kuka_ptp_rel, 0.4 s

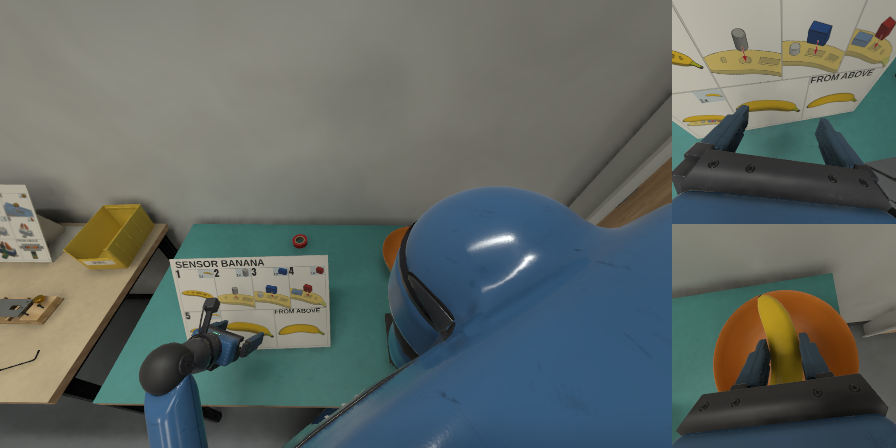R joints 78 9 113 21 -92 150, 257 -673 146, 45 -38 -81, -66 -75 -1, 42. L joints -28 1 126 19 -96 154, 423 -48 162, 27 -51 -82, -88 -48 0, 94. Torso joints 680. Base. Camera 87 -56 806, 49 -48 -72, -70 -71 0

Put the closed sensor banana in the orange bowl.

R: PTP_REL {A1 0.21, A2 -0.27, A3 -0.58, A4 -0.08, A5 0.80, A6 -0.13}
R: GRIP(32.0)
L: PTP_REL {A1 -0.04, A2 -0.06, A3 0.12, A4 -0.03, A5 -0.02, A6 0.03}
